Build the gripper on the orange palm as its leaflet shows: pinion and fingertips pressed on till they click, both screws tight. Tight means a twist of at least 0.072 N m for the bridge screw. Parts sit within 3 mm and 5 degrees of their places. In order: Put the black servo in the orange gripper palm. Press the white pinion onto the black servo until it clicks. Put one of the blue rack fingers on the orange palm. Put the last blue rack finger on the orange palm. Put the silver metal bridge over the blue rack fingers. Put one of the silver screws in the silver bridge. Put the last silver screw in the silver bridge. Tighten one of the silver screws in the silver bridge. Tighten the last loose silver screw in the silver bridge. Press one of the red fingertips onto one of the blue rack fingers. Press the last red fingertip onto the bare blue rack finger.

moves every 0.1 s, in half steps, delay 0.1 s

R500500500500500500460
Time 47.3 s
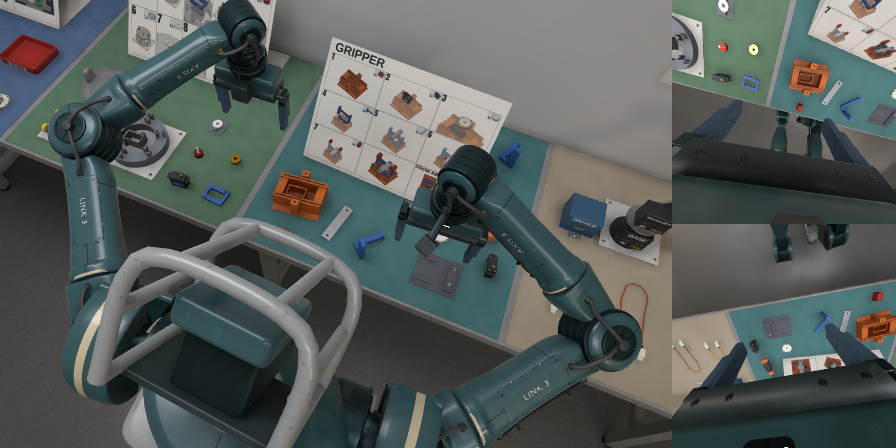C561 R551691343500600500406499534110e602670299 L470691411500600500595500468110e410659372

R504504501500506500460
R509512504500518500460e506488483
R520524509500536500460e510478470
R532532512500554500460e513472460
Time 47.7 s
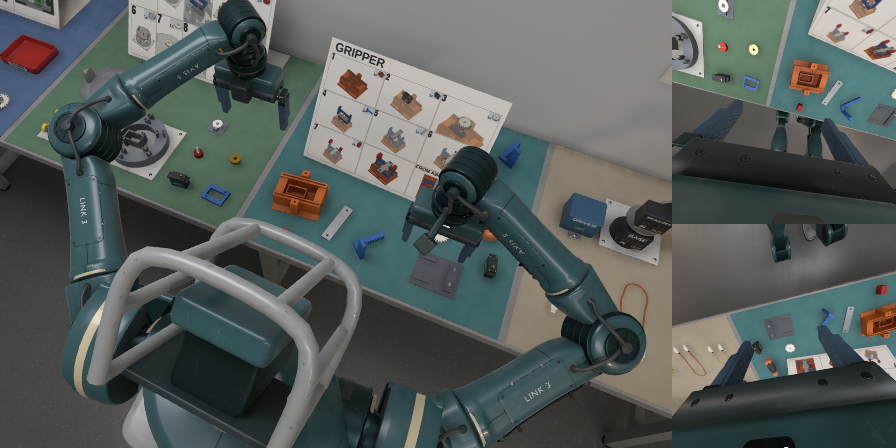C561 R552693344500600500409499542086e603669298 L470691411500600500595500468110e410659372

R539542516500568500461e512482464
R543546517500574500500
R545548518500576500500
R545550518500578500500
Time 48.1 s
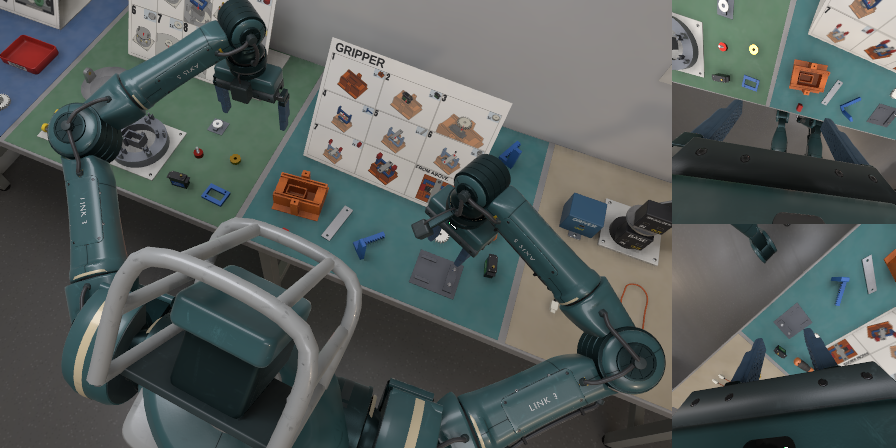C561 R561702347499600500441500580050e606666291 L470691411500600500595500468110e410659372

R544550520501578498500
R542550519501578498500
R543548517502578499500e508512484
R545548518502578501500
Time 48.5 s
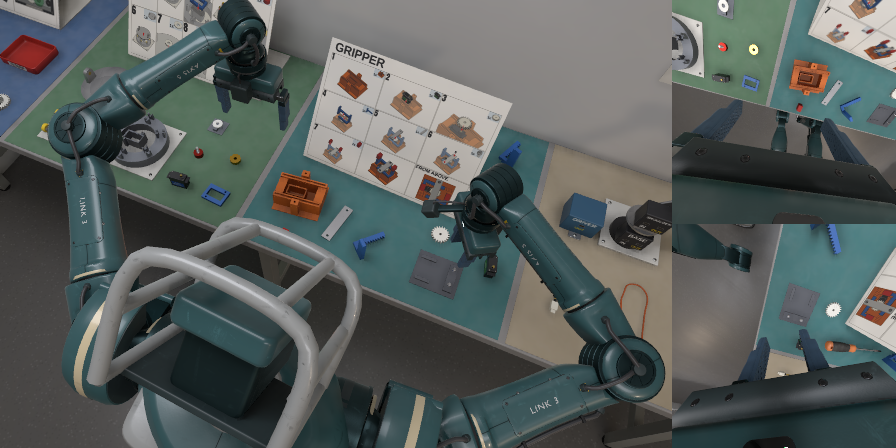C561 R570712351500600500494500600043e608671288 L470691411500600500595500468110e410659372

R544548520500576500500
R544550520501578498500
R544550520501578498500
R543548517500578500500
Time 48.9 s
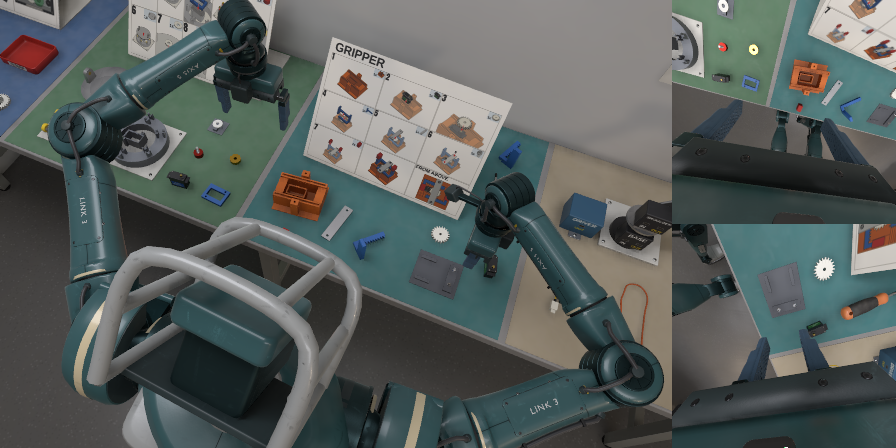C561 R580723356500600500550500587043e609674287 L470691411500600500595500467110e410659372

R543548517500578500500
R545550518501578498500
R544550520501578498500
R542550519501578498500
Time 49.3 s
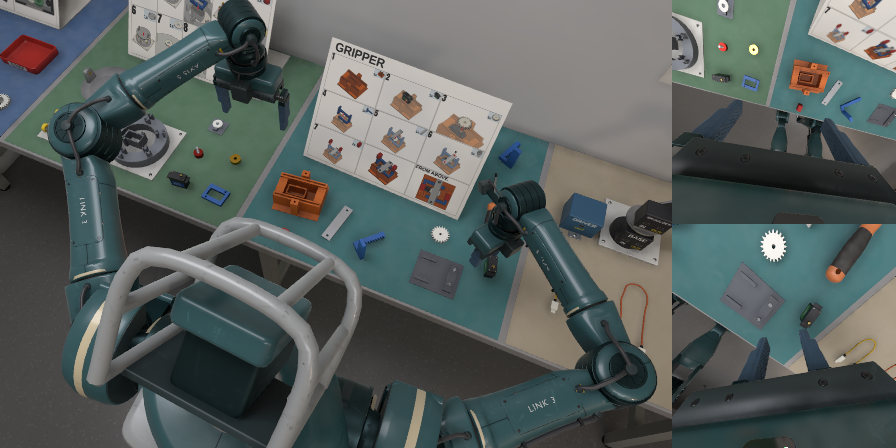C561 R589733359500600499589500545043e609678287 L470691411500600500595500468110e410659372

R541546517501574498500
R541544517502572499500
R534536513502558499500
R524526510501542498500
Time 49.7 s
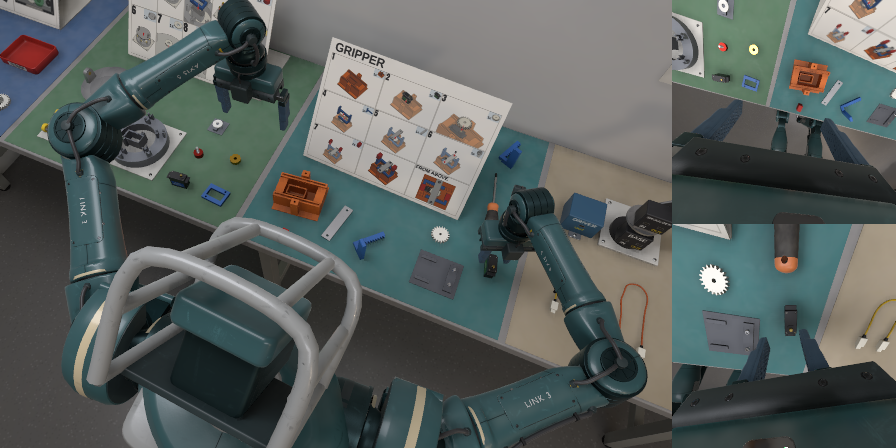C561 R598743363500600500600500493043e609682289 L470691411500600500595500468110e410659372

R513514505500522500500
R503506503500508500500
R500500500
hold
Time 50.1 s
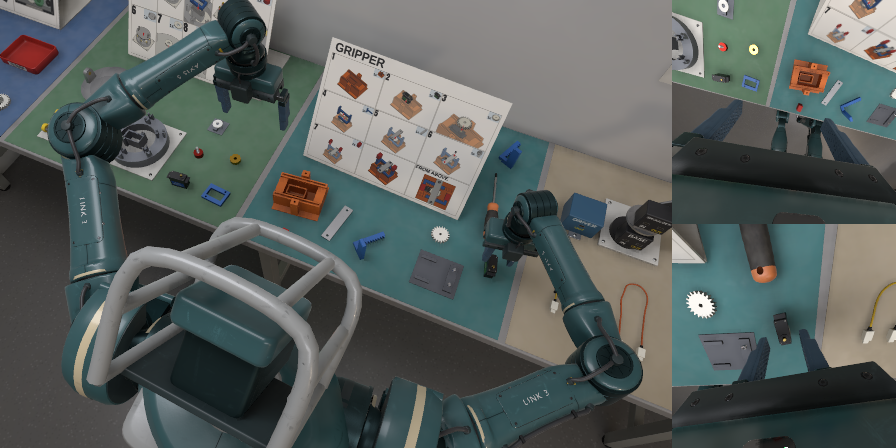C561 R601746364500600500598500478043e608684290 L470691411500600500595500468110e410659372

hold
R500500500
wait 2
R500510500
R498520499
R498530499
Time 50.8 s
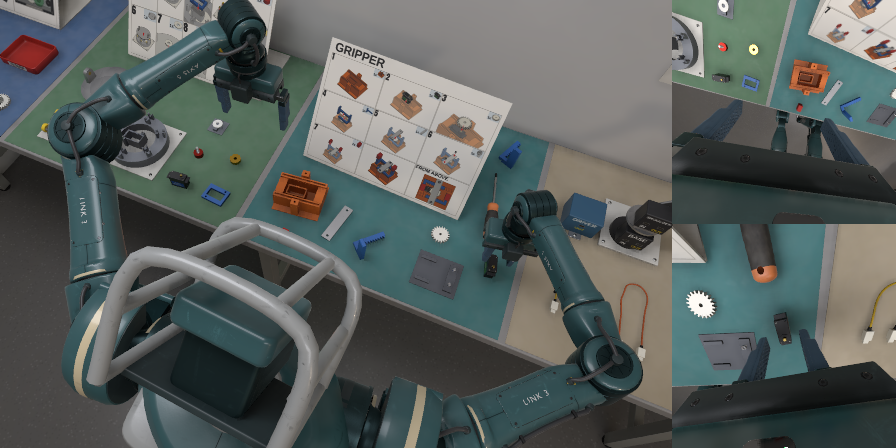C561 R601746364500600500598500479043e608684290 L470691411500600500595500468110e410659372

R499534502
R500528500
R500516500
R500506500
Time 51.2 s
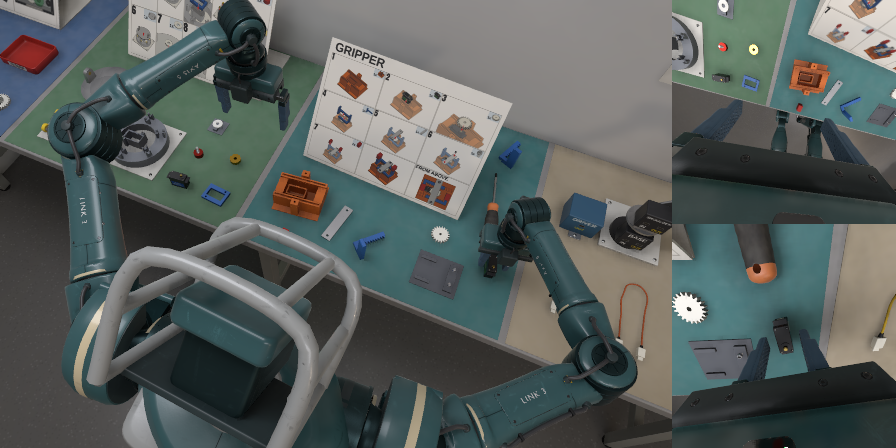C561 R600753364500600500598500479043e608687291 L470691411500600500595500468110e410659372

hold
hold
R500500500500502500460
R500500500500502500460
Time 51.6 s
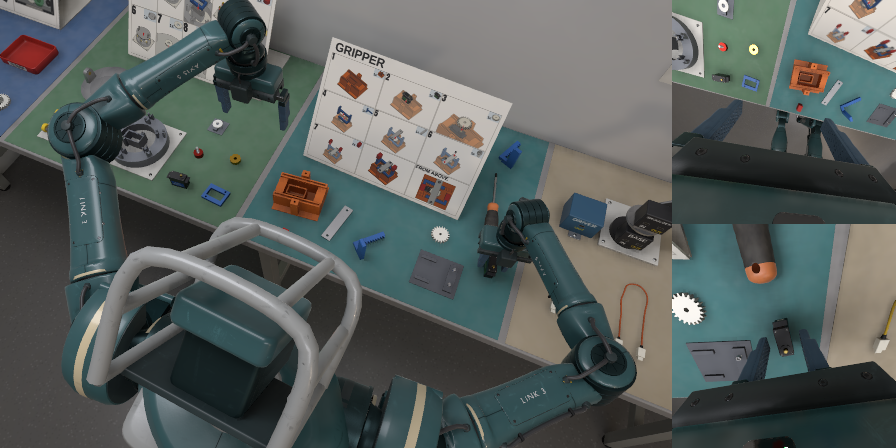C561 R600754364500600500598500479043e608687291 L470691411500600500595500468110e410659372

R500500500500500500461
hold
hold
hold
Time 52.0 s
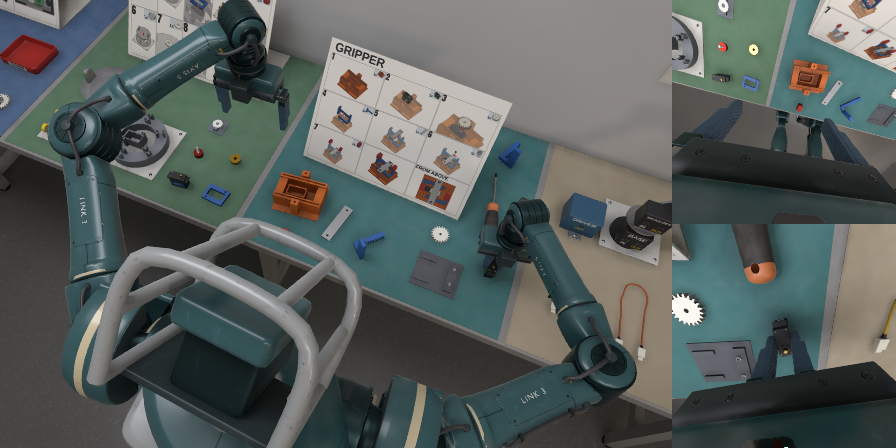C561 R600754364500600500598500478020e608687291 L470691411500600500595500468110e410659372

R500498500
R500484500
R500466500
R500446500e501474496 Le500502500
R500436500
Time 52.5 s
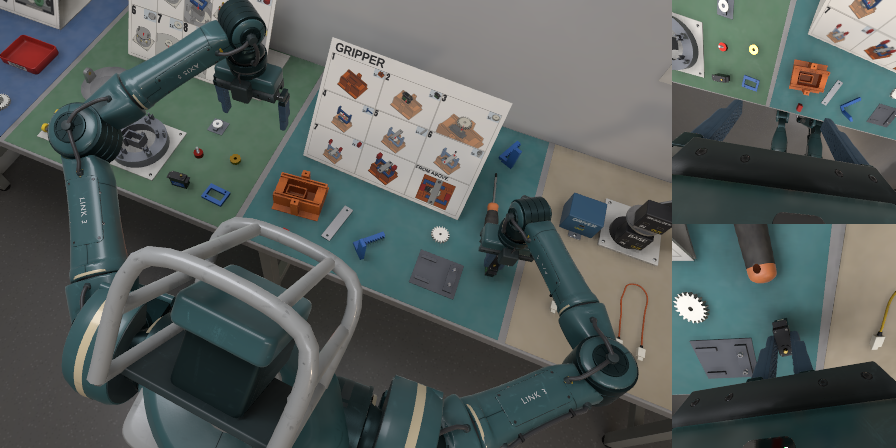C561 R600750364500600500598500478019e608686290 L470691411500600500595500468110e410659372

R499444502
R500462500
R500482500
hold
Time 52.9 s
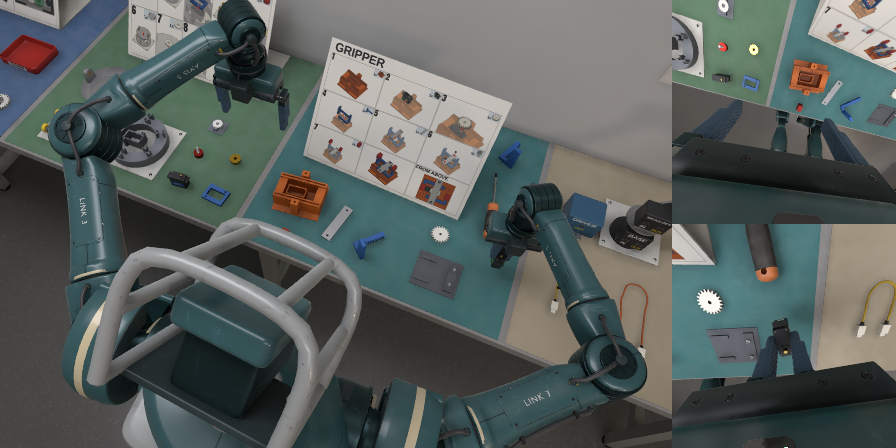C561 R600739364500600500598500478019e608681290 L470691411500600500595500468110e410660372

R500500500
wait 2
R484500498500494500500
R462500494500486500500
R432500491500476500500
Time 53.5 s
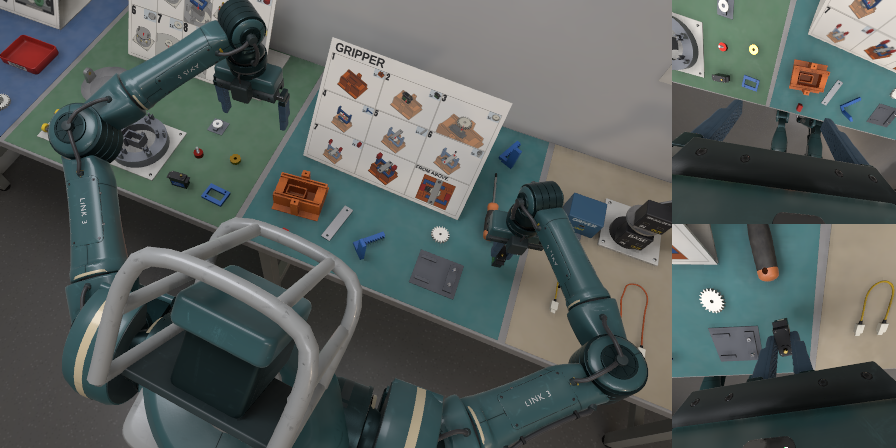C561 R599738364500600500598500480019e608681290 L470691411500600500595500468110e410660372

R410500487500466500500
R394500485500460500500
R389498483499458502500
R385498482499458502500e486490531
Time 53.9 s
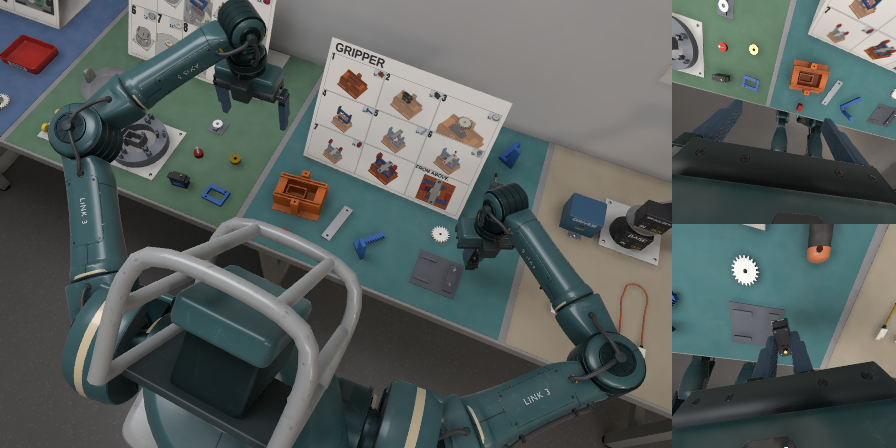C561 R582739362501600500600499503019e608681291 L470691411500600500595500468110e410660372

R387498483499458502500
R391498484499460502500
R400500486499464502500
R424500490499472502500
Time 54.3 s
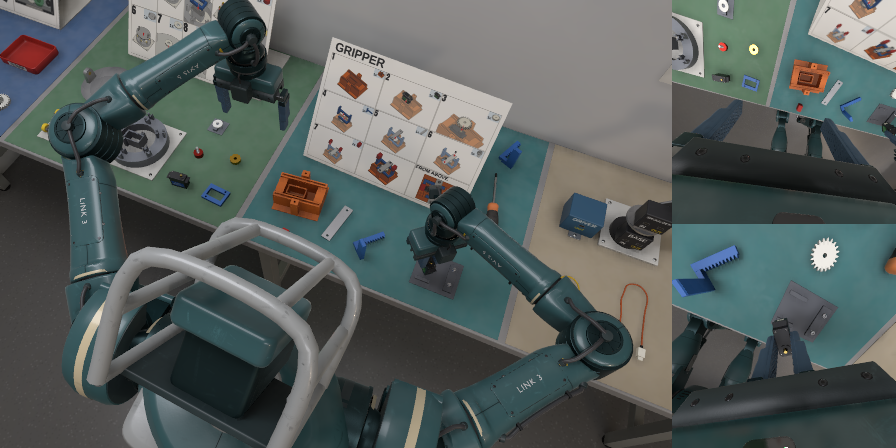C561 R558738358500600500594500533019e604679299 L470691411500600500595500468110e410660372

R448500493500480500500
R474500495
hold
R500500500499500502500
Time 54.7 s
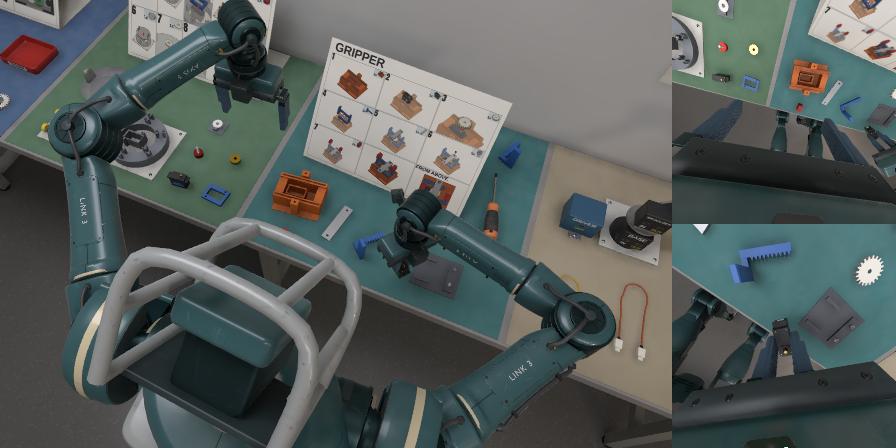C561 R546738356501600500588499547019e600679305 L470691411500600500595500468110e410660372

hold
hold
B501500501
B505497509
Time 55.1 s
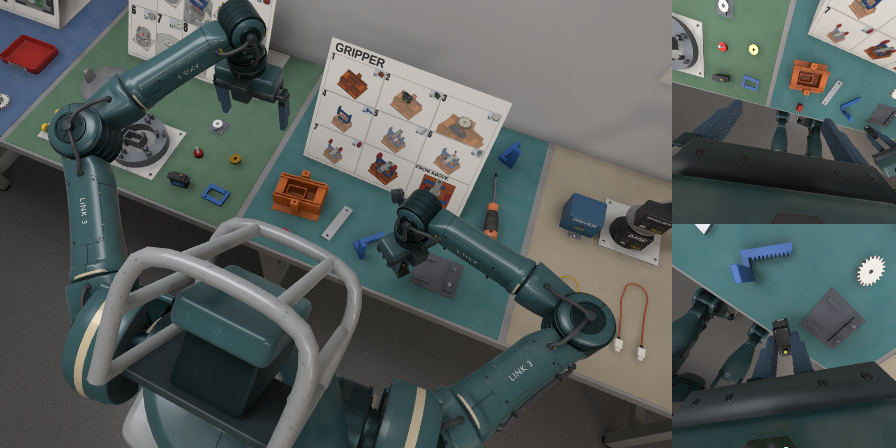C561 R546738356500600500588500547019e600680305 L470691411500600500595500468110e410660372

B514491523
B525485539
R501500502500500500500 B535481553
R501500502 B542477564
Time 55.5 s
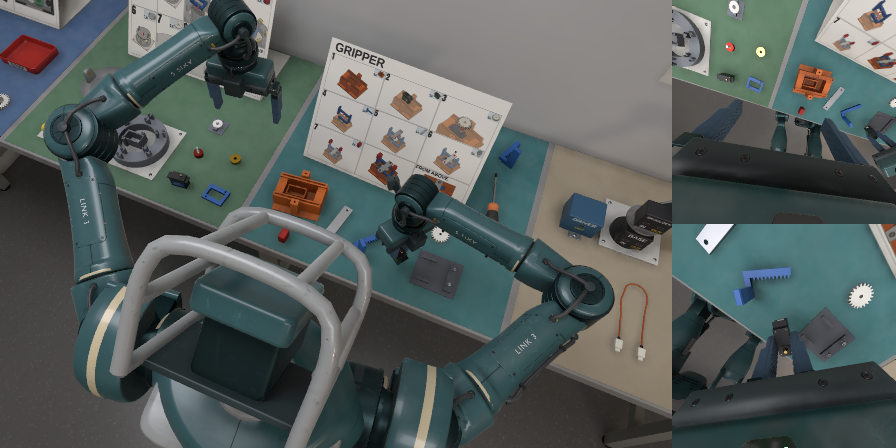C561 R545738367500600500584500554019e603680317 L465691415500600500597500475110e409660371

B545476569
B545475571
B543477568
B539479560
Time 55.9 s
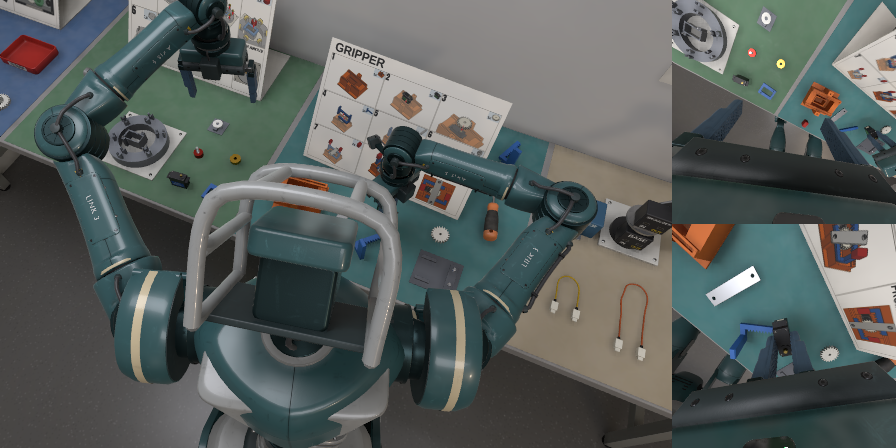C561 R539738394500600500571500570019e606679355 L452691425500600500600500495110e405660371

B532483550
B522488535
B511494518
hold
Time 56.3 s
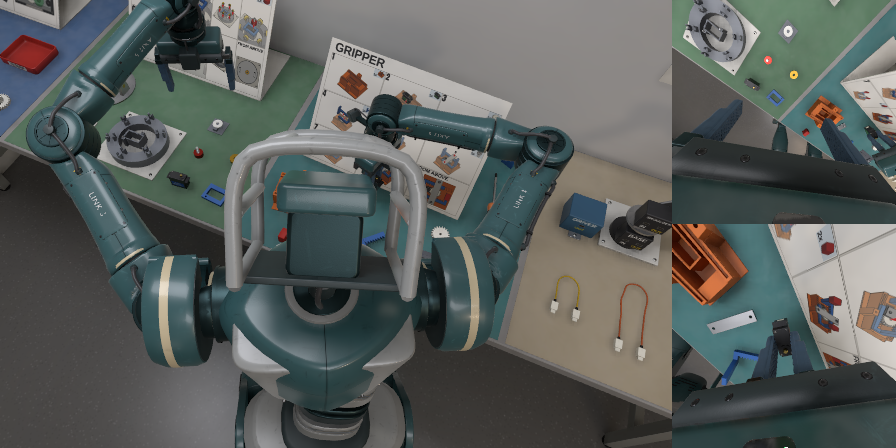C561 R532739411500600500562500579019e603679385 L441691430500600500600500509110e402660369

hold
hold
hold
hold
hold
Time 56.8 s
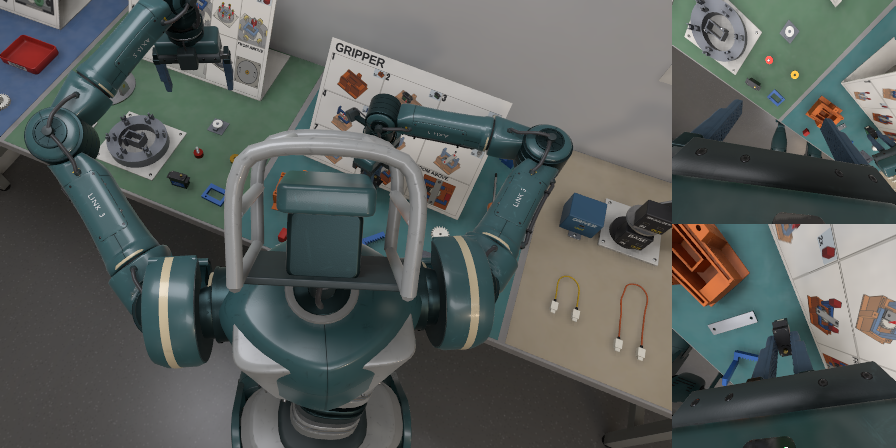C561 R532738410500600500562500579019e603679386 L441691430500600500600500509110e402660369

R485498500500496500500
R465496499500492500500
R436494498500486500500
R416492499500482500500
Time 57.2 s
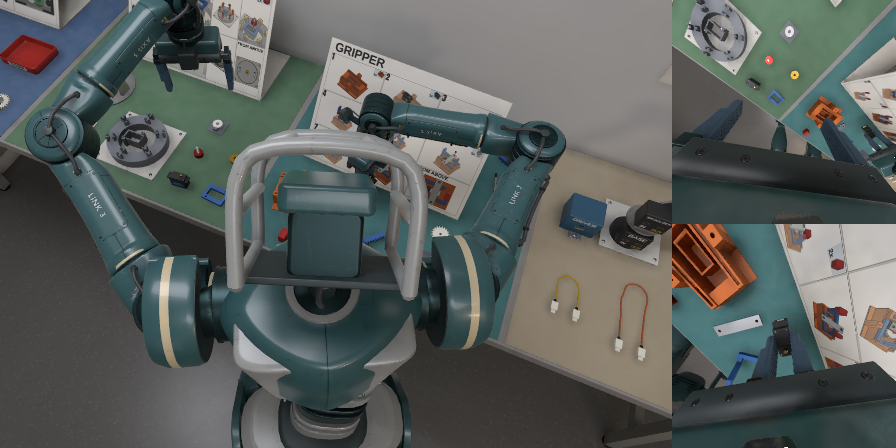C561 R527738411500600500558500581019e600679388 L441691430500600500600500509110e402660369

R399490498500478500500
R393490497499476502500
R391490496501476502500
R399494498502476501500
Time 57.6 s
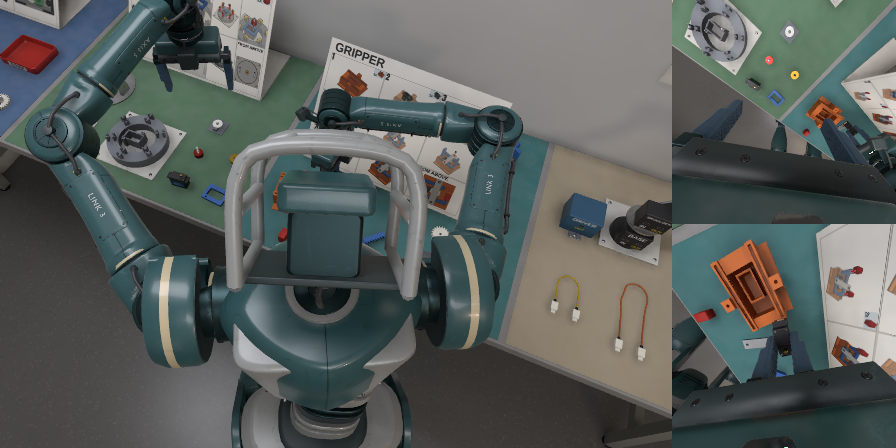C561 R506736410500600499544501590019e582679396 L441691430500600500600500509110e402660369

R416506499502478501500
R436520498499480502500
R463526499499486502500
R485524500500490500500
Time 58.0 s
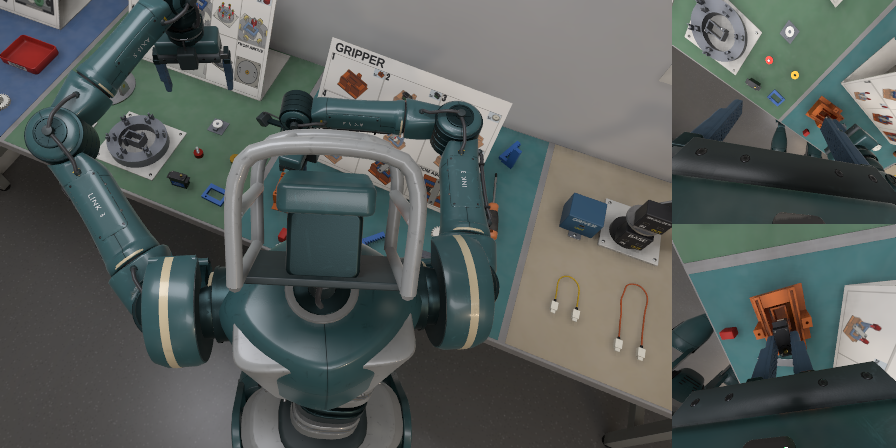C561 R489738410500600500530500595019e565680398 L441691430500600500600500509110e402660369

R496516501
hold
hold
hold
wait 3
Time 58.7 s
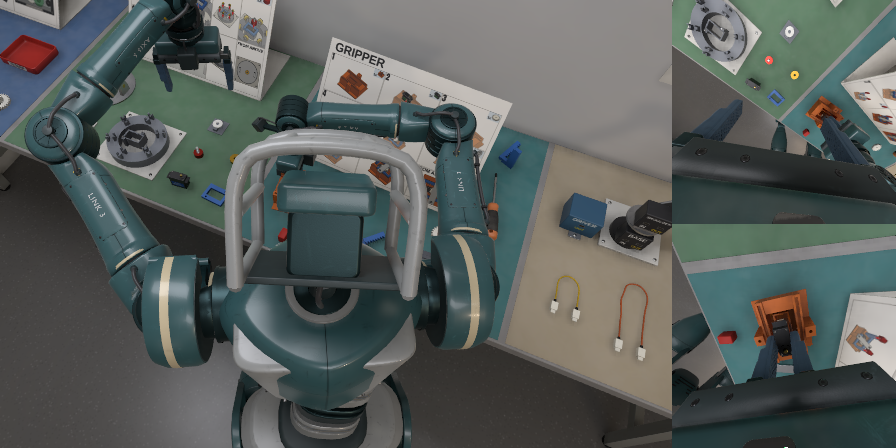C561 R488741410500600500527500596019e562682399 L441691430500600500600500509110e402660369

R500502500502500509500
R501506498506502516500
R502512499507502522500
R502514499506502526500
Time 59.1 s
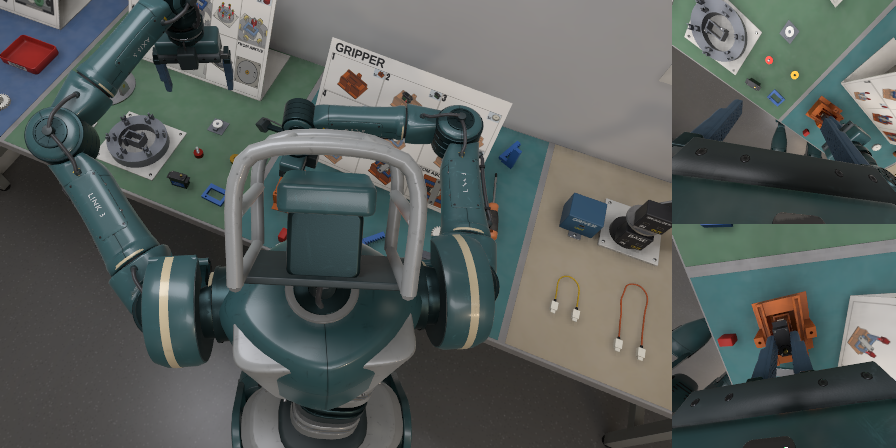C561 R488742410493600503528499596019e566683399 L441691430500600500600500509110e402660369

R501516498505500520500e538512496
R501514498503500511500
R501510498
R502508499498500499500
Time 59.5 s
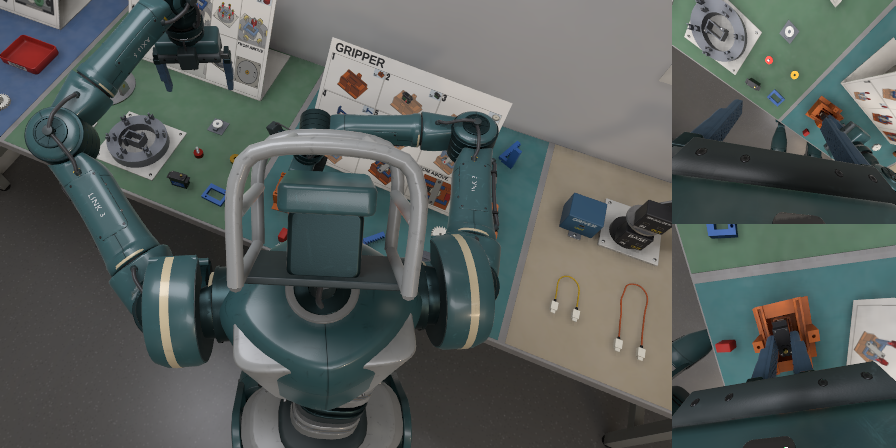C561 R489745409481598506528500596019e574686398 L441691430500600500600500509110e402660369

R502504501498500491500
R502504501496500484500
R498506499495500480500
R498508501495500480500
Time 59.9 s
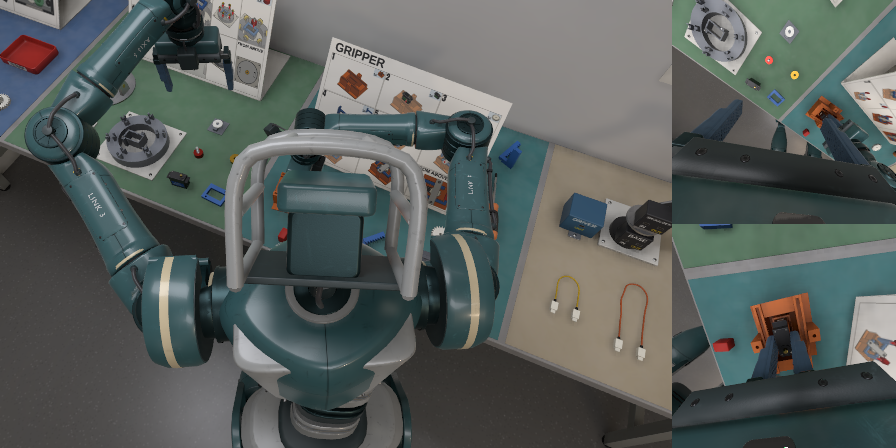C561 R489746409488599503528500596019e571685398 L441691430500600500600500509110e402660369

R498508501496500484500
R498508501498500491500
R498504499499500496500
hold
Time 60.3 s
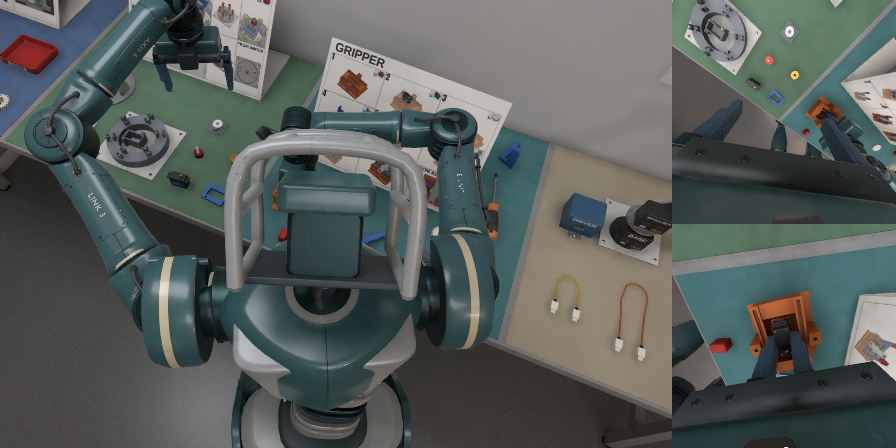C561 R488748410498600501528500596019e564685399 L441691430500600500600500509110e402660369

hold
hold
R500506500
R500514500
R500520500
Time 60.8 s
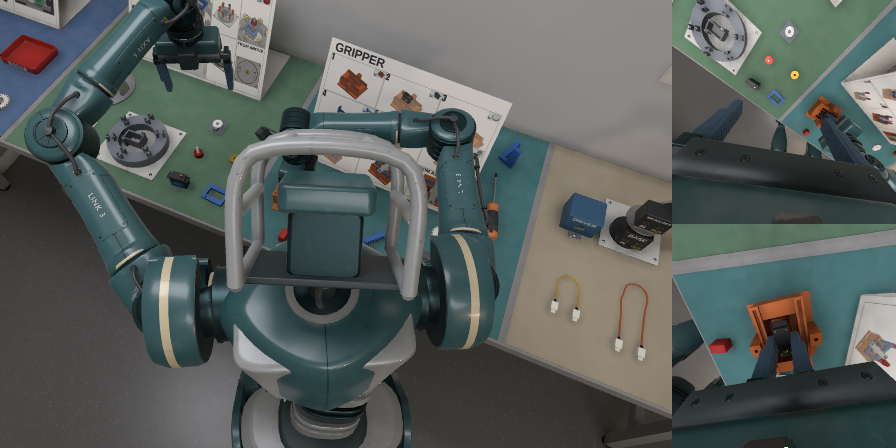C561 R488749410498600501528500596019e563685399 L441691430500600500600500509110e402660369

R498520499
R498516499
R500510500
hold
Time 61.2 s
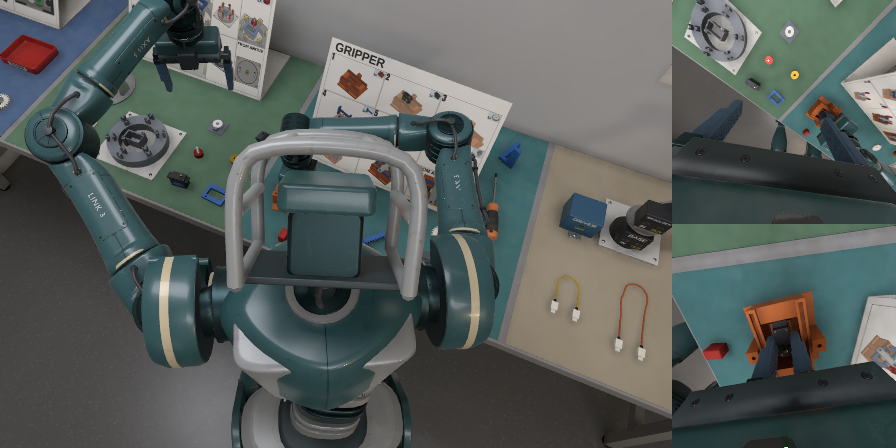C561 R488752409498600501528500596019e563687399 L441691430500600500600500509110e402660369

hold
hold
R500502500500500500514
R500502500500500500504
hold
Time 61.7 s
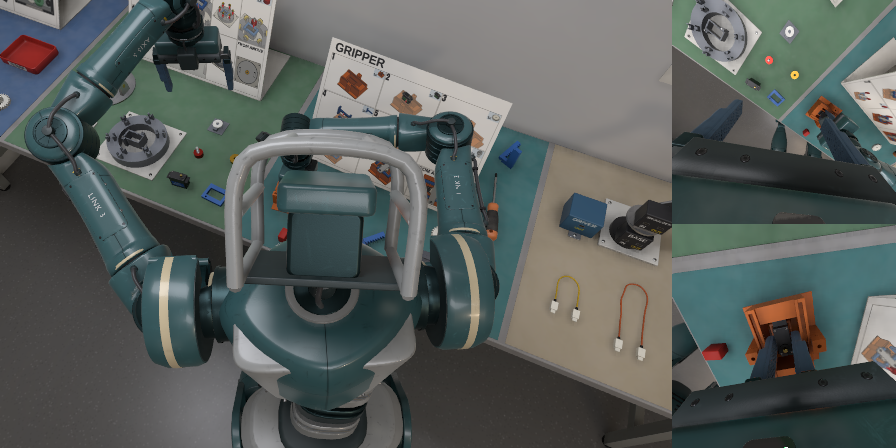C561 R488752410498600501528500596025e563687399 L441691430500600500600500509110e402660369

hold
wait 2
R499490502
R504476501
R518462496500496500500
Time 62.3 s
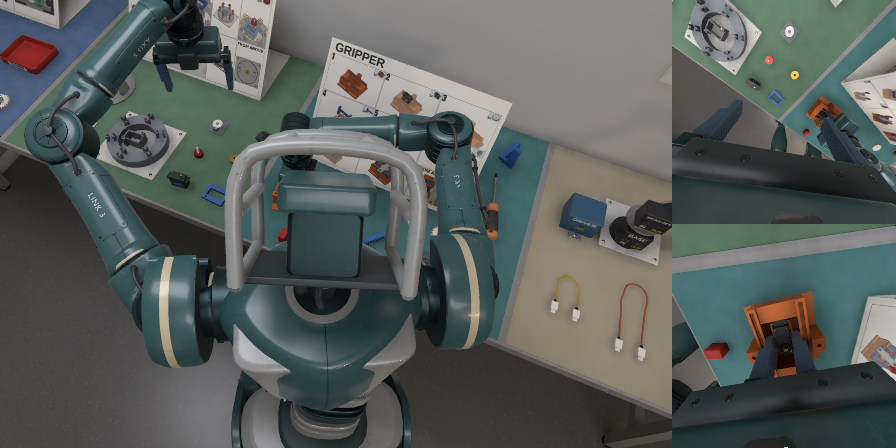C561 R488751410498600501528500596023e563687399 L441691430500600500600500509110e402660369

R536462491500490500500
R562476483500484500500
R587492477500478500540
R602504473501474498540
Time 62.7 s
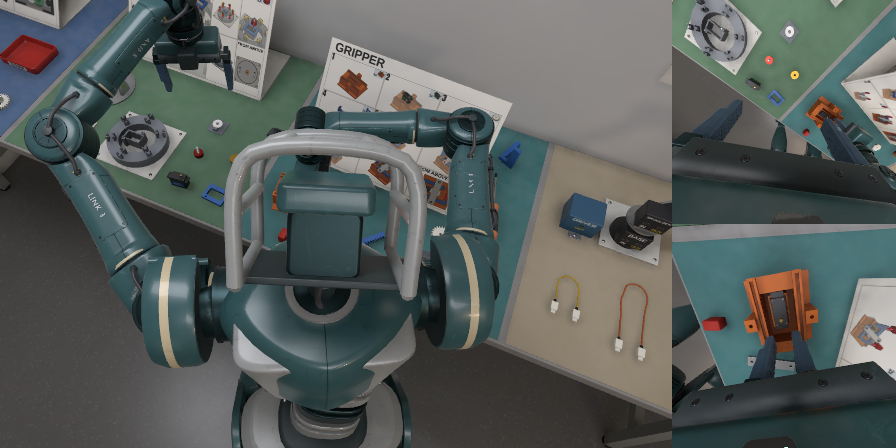C561 R498745407498600501520500598023e571683398 L441691430500600500600500509110e402660369

R605510470501472498540
R607512470499472498532
R607514470498472499500
R609514471498472499500
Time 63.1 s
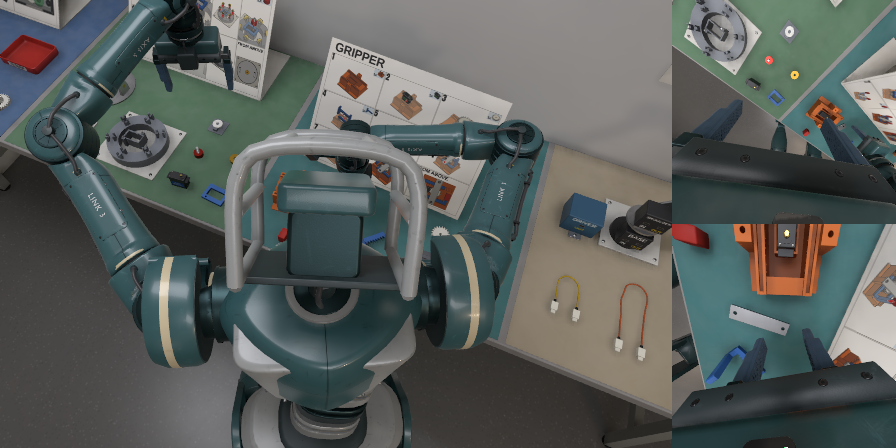C561 R521747401498600501500499600055e593683392 L441691430500600500600500509110e402660369

R609512471499472498500e593498436
R607510470499474498500e587496428
R607512470499474498500e586500417
R607512470501472498500
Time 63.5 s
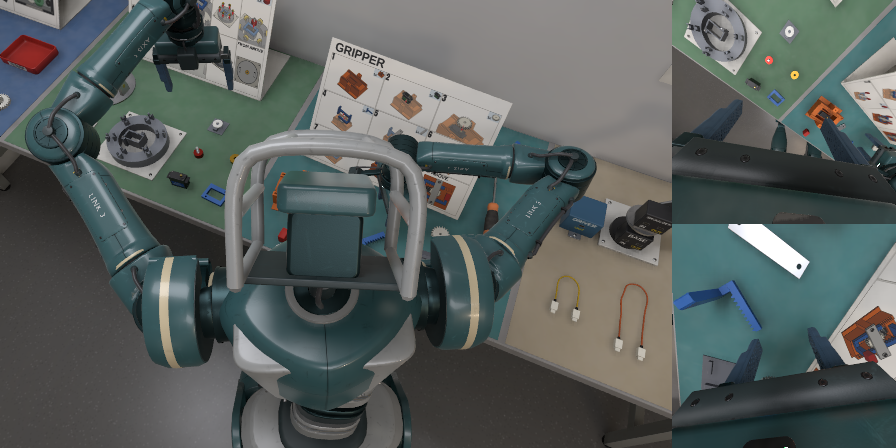C561 R543749394499600500480499598065e614684378 L441691430500600500600500509110e402660369

R607512472501472498500
R605510472499474498500
R595510475499476498500
R571508481499482498500
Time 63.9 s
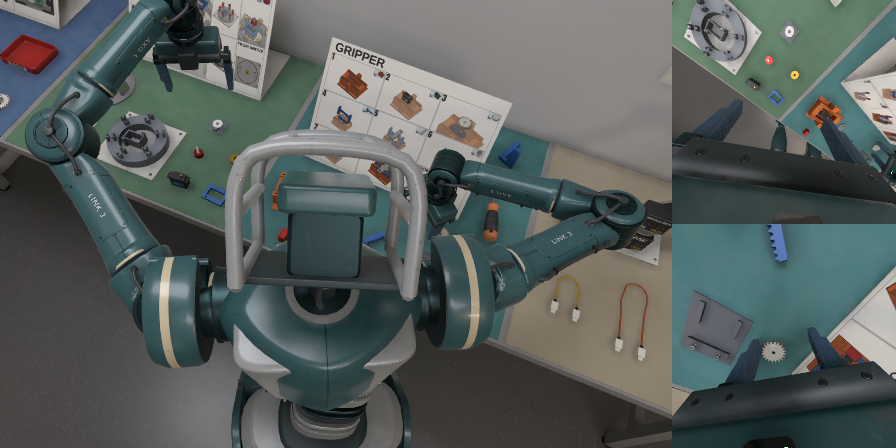C561 R566752388499600500461499592065e630685356 L441691430500600500600500509110e402660369

R545506487498488499500
R522502493
hold
R502500501501500498500
